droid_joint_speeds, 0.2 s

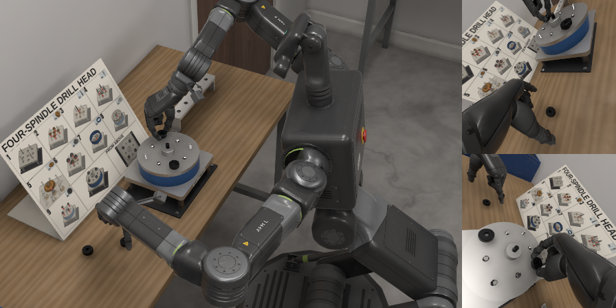R joints 124 26 -99 112 -101 64 -117, 473 15 133, 0 0 -100, 87 50 0, 3, tips 1 33 124, 28 58 125, 7 45 69, -10 42 62, -22 41 56. L joints 115 74 -102 103 115 -60 -35, 484 313 68, 0 0 -100, -53 85 0, 72, tips 15 12 123, 15 -106 124, 6 -44 74, -10 -40 66, -21 -39 60. Torso joints 180. Camera -45 1357 1391, 17 -71 -68, -97 -23 0

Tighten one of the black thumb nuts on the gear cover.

[0.00, 0.00, 0.00, 0.00, 0.00, 0.00, 0.00, 1.00, 0.017, -0.003, -0.006, -0.012, 0.005, -0.002, 0.000, 0.000, 0.000, 0.000, 0.000, 0.000, 0.000, 0.000, 0.000, 0.00, 0.00, 0.00, 0.00, 0.00, 0.00, 0.00, 0.25, 0.000, 0.000, 0.000, 0.000, 0.000, 0.000, 0.000, 0.000, 0.000, 0.000, 0.000, 0.000, 0.000, 0.000, 0.000, 0.000]
